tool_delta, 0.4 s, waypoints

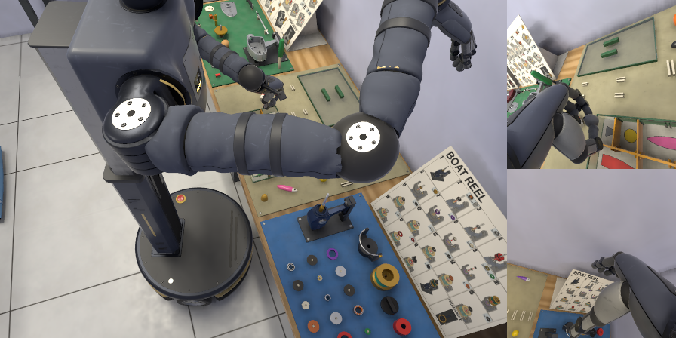R 361 461 557, 0 100 0, 100 0 0, 96, tips 15 -12 123, 21 106 124, 4 106 125, -13 107 122, -28 104 102. L 90 908 837, 2 100 2, -61 3 -79, 8, tips 18 -30 107, 18 -62 109, 6 -45 62, -10 -42 56, -22 -42 51. Base. Camera 1764, 2 85 53, 100 -3 0

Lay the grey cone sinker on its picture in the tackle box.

R499501500t500500500 L492497500501499500492t500495498i501507496m500501501r499500501l501501501
